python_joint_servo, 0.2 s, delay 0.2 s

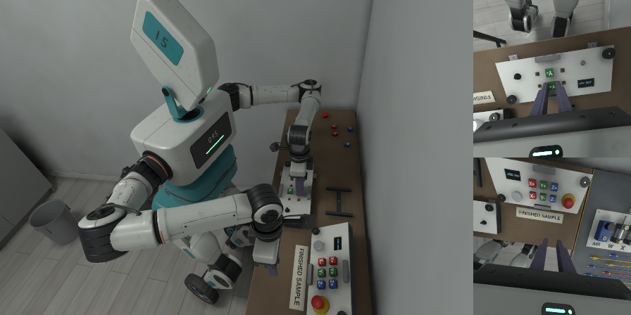R joints 128 42 -121 97 -63 83 28, 466 -231 170, 0 0 -100, 32 -95 0, 23. L joints 82 37 -82 116 -94 96 96, 387 122 51, 0 0 -100, -31 95 0, 19. Torso joints 250. Base. Camera 664 -516 868, -48 57 -67, 84 53 -16
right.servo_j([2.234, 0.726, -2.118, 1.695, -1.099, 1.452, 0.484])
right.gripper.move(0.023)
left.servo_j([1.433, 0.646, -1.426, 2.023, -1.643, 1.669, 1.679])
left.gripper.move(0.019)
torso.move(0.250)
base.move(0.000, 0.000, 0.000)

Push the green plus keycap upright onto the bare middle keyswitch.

right.servo_j([2.232, 0.721, -2.117, 1.689, -1.097, 1.455, 0.483])
left.servo_j([1.434, 0.643, -1.438, 2.013, -1.661, 1.681, 1.679])
left.gripper.move(0.009)
torso.move(0.249)
